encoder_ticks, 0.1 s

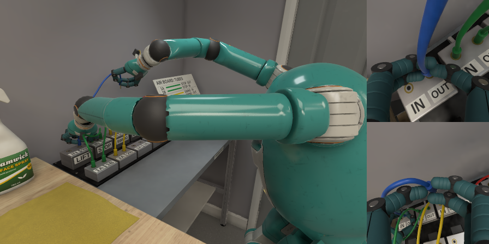R joints 125 40 -88 83 -126 81 25, 690 -54 1134, 82 -20 -53, -44 -82 -36, 1, tips 0 -9 129, 12 12 132, -12 6 130. L joints 99 42 -80 53 -82 36 -117, 777 104 931, 59 -40 -70, -74 -62 -26, 0, tips 0 10 129, 12 3 128, -12 -11 131. Torso joints 443. Base. Camera 226 681 1262, 24 -91 -33, -96 -27 3
3468,2499,1050,2996,612,2968,2330,1,0,-9,129,12,12,132,-12,6,130,3169,2529,1137,2650,1110,2461,721,0,0,10,129,12,3,128,-12,-11,131,443,0,0,2048

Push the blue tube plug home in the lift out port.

3468,2499,1051,2996,611,2968,2330,0,0,3,119,12,-7,116,-12,11,134,3165,2530,1139,2652,1111,2456,716,0,0,-7,116,12,12,121,-12,7,120,443,0,0,2048
